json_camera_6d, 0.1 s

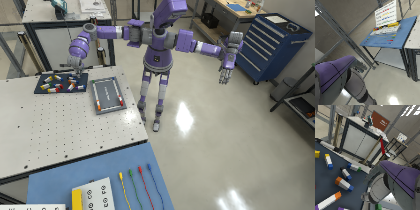R -590 -227 1274, -17 65 74, -16 -76 63, 22, tips 14 28 125, 24 65 126, 7 66 126, -10 40 66. L 390 -181 1044, -11 65 75, 17 -73 66, 96, tips 15 12 123, 21 -106 124, 4 -106 125, -13 -107 122. Base. Camera 978, 11 -65 -75
{"right": {"position": [-0.590, -0.227, 1.274], "rotation": [-0.971, 0.012, -0.237, -0.163, -0.759, 0.630], "gripper": 0.022, "thumb": [0.014, 0.028, 0.125], "index": [0.024, 0.065, 0.126], "middle": [0.007, 0.066, 0.126], "ring": [-0.010, 0.040, 0.066]}, "left": {"position": [0.390, -0.181, 1.044], "rotation": [-0.979, -0.201, 0.032, 0.172, -0.733, 0.658], "gripper": 0.096, "thumb": [0.015, 0.012, 0.123], "index": [0.021, -0.106, 0.124], "middle": [0.004, -0.106, 0.125], "ring": [-0.013, -0.107, 0.122]}, "base": [0.000, 0.000, 0.000]}

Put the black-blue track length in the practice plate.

{"right": {"position": [-0.643, -0.249, 1.289], "rotation": [-0.984, -0.174, -0.027, 0.114, -0.747, 0.655], "gripper": 0.022, "thumb": [0.015, 0.029, 0.125], "index": [0.024, 0.065, 0.126], "middle": [0.007, 0.066, 0.126], "ring": [-0.010, 0.040, 0.066]}, "left": {"position": [0.390, -0.181, 1.044], "rotation": [-0.979, -0.200, 0.032, 0.172, -0.734, 0.657], "gripper": 0.096, "thumb": [0.015, 0.012, 0.123], "index": [0.021, -0.106, 0.124], "middle": [0.004, -0.106, 0.125], "ring": [-0.013, -0.107, 0.122]}, "base": [0.000, 0.000, 0.000]}
